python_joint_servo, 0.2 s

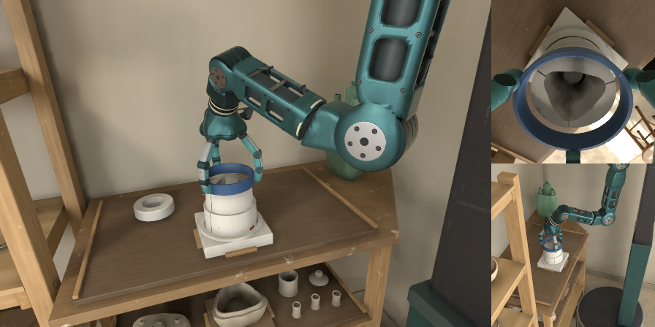R joints -33 0 115 -17 -78 -155, 392 160 164, 0 0 -100, -100 -10 0, 113, tips 0 -65 153, 56 33 153, -55 32 153. Torso joints 844. Base. Camera -229 316 449, 88 -28 -38, -33 -94 -5
arm.servo_j([-0.568, -0.006, 2.009, -0.303, -1.367, -2.710])
arm.gripper.move(0.113)
arm.move_thumb(0.000, -0.065, 0.153)
arm.move_index(0.056, 0.033, 0.153)
arm.move_middle(-0.055, 0.032, 0.153)
torso.move(0.844)
base.move(0.000, 0.000, 0.000)

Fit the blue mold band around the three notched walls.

arm.servo_j([-0.567, -0.020, 1.970, -0.306, -1.314, -2.694])
arm.gripper.move(0.098)
arm.move_thumb(0.000, -0.040, 0.152)
arm.move_index(0.024, 0.014, 0.150)
arm.move_middle(-0.022, 0.012, 0.149)
